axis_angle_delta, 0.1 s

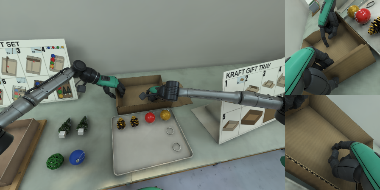R 523 -187 7, 5 1 -100, 100 0 5, 0, tips 32 78 94, 29 110 121, 5 41 64, -10 38 59, -22 38 54. L 580 -5 36, 0 -19 -98, 4 98 -19, 16, tips 15 -37 122, 21 -68 126, 4 -69 126, -13 -68 122, -28 -66 110. Base. Head -14 38. Camera 141 -20 484, 67 -19 -72, -24 -97 3

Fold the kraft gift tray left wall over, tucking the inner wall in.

right position: -0.3 -0.3 -1.3; rotation: -0.24 0.97 -0.09 3.3; thumb: 0.0 0.0 0.0; index: -0.3 -1.6 0.5; middle: 0.0 0.0 0.0; ring: 0.0 -0.1 0.1; little: 0.0 0.0 0.0
left position: 0.3 -0.3 -0.2; rotation: 0.95 0.24 0.21 2.3; gripper: 1.6; thumb: 0.0 0.0 0.0; index: 0.0 0.0 0.0; middle: 0.0 0.0 0.0; ring: 0.0 0.0 0.0; little: 0.0 0.0 0.0
base: 0.0 0.0 0.0
